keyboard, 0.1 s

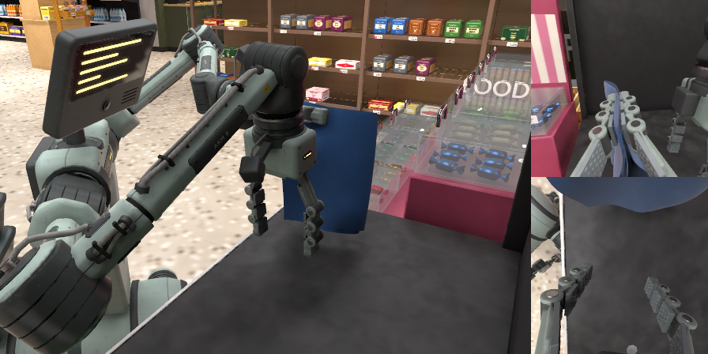R 25 337 544, 6 100 7, 79 0 -62, 78. L 81 194 656, 79 0 -61, -60 -21 -77, 3. Camera 1350, 0 41 91, 100 1 0

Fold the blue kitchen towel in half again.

L> x3
